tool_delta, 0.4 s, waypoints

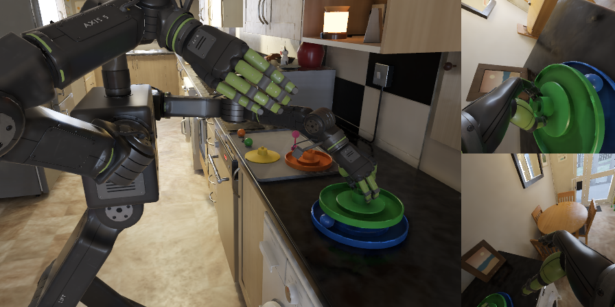R 61 97 526, 76 61 22, 28 0 -96, 96, tips 15 -12 123, 21 106 124, 4 106 125, -13 107 122, -28 104 102. L 347 440 806, 43 89 15, -39 3 92, 38, tips 14 -18 125, 24 -73 126, 7 -70 125, -10 -43 56, -22 -42 51. Base. Camera 528, 0 37 93, 100 1 0

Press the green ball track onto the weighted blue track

R500500500 L494503489500500500523t501510500i500489500m500487500r500503505l500503504 B500500500
